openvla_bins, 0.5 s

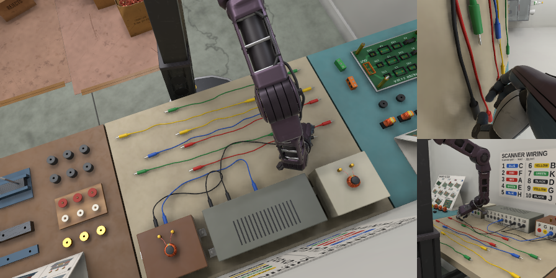R 343 -8 1001, 71 11 70, -21 -91 35, 9, tips 14 24 90, 15 54 92, 5 36 62, -8 34 55, -18 33 50. Base. Camera 965, -5 -36 -93

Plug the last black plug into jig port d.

129 131 133 127 129 126 32 128 128 128 128 128 128 128 128 128 128 129 128 128 128 128 128 128 128
